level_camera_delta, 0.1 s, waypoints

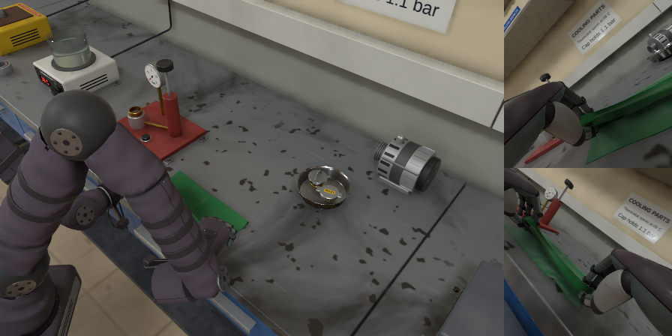R -91 832 635, 16 86 48, 28 -51 81, 0, tips 16 37 140, 21 48 142, 4 43 141, -13 43 136, -28 45 121. L -257 829 825, 42 72 55, -43 70 -57, 0, tips 15 -34 141, 22 -47 142, 4 -44 142, -13 -42 136, -28 -45 121. Camera 856, 0 68 73, 100 0 0

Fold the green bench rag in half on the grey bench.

R498501498499500501500t500510497i499492496m500498499r500501500l500501500 L497504497496500503500t501489497i498506497m501504498r500500500l500499500
